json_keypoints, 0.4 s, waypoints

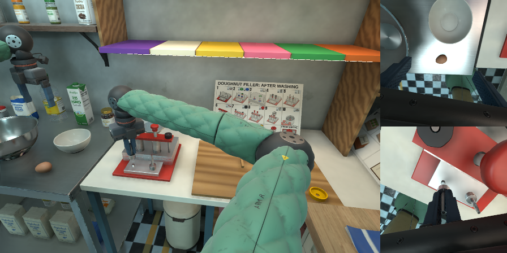R 708 115 103, 0 0 -100, 80 -60 0, 9. L 674 459 269, 0 0 -100, 0 -100 0, 110. Base. Camera 202 -290 551, 83 28 -49, 32 -95 1
{"right": {"points": [708.2, 114.6, 223.4, 696.6, 123.4, 103.4, 719.7, 106.1, 103.4]}, "left": {"points": [673.9, 458.4, 388.8, 673.6, 393.5, 268.8, 673.5, 523.5, 268.9]}, "base": [0.0, 0.0, 0.000]}

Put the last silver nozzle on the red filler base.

{"right": {"points": [707.8, 114.8, 216.0, 699.8, 121.1, 96.0, 716.0, 108.9, 96.0]}, "left": {"points": [674.1, 458.6, 389.9, 674.1, 393.8, 269.8, 674.0, 523.8, 270.0]}, "base": [0.2, -0.3, 0.000]}
